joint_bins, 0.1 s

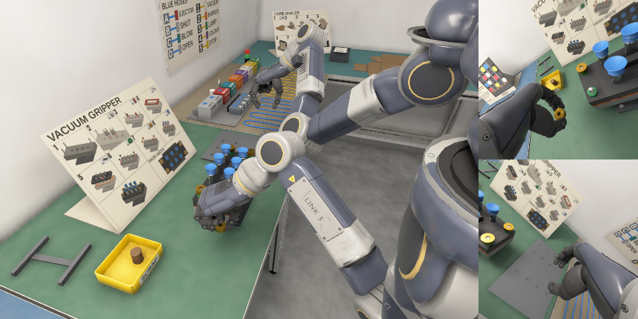R joints 14 51 47 91 -2 -112 -65, 467 -454 1003, 0 0 -100, 98 18 0, 37, tips 15 21 124, 24 73 125, 6 73 126, -10 41 66, -22 39 60. L joints -88 26 51 106 -49 -92 37, 409 1 923, -1 0 -100, -95 -30 1, 17, tips 15 -30 124, 23 -61 125, 6 -64 125, -10 -42 56, -22 -42 51. Torso joints 616. Base. Camera 194 401 1411, 32 -75 -57, -92 -40 0

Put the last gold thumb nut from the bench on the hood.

128 128 128 128 128 128 128 98 128 128 128 128 128 128 128 128 128 128 128 128 128 128 128 134 141 123 120 114 123 133 7 128 128 128 128 128 128 128 128 128 128 128 128 128 128 128 128 128 128 128
